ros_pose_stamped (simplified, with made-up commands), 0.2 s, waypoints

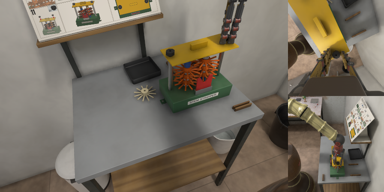R 624 -114 237, 0 0 -100, 94 -35 0, 39. Base. Camera 125 263 545, 70 -9 -71, -24 -97 -11
pose: {position: {x: 0.6237, y: -0.1144, z: 0.2374}, orientation: {x: 0.823, y: 0.568, z: 0.001, w: 0.002}}
gripper: {position: 0.0386}
base: {forward: 0.0000, left: 0.0000, turn_left: 0.000}

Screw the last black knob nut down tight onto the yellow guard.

pose: {position: {x: 0.6238, y: -0.1141, z: 0.2380}, orientation: {x: 0.693, y: 0.721, z: 0.001, w: 0.001}}
gripper: {position: 0.0176}
base: {forward: 0.0001, left: 0.0000, turn_left: 0.000}
